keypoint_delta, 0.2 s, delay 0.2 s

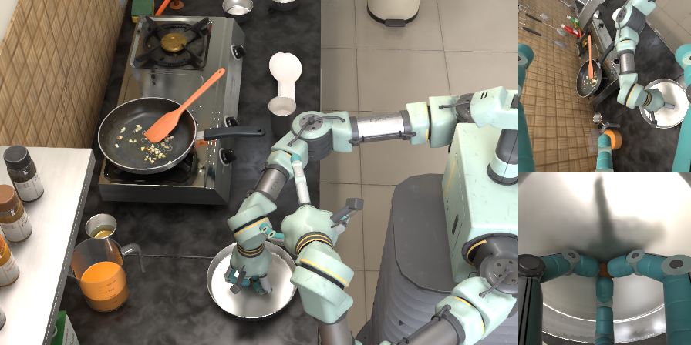R -41 1567 955, 0 100 0, -63 0 78, 10, tips 0 -14 131, 11 6 132, -11 6 132. L 58 1088 827, -8 42 91, 92 38 -9, 142, tips 0 82 147, 71 -41 147, -71 -41 147. Camera 2422, -1 77 64, 100 2 0

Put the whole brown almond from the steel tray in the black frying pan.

R507449508475500497487499481t500501499i497498498m503499498 L500500500500500500500500500
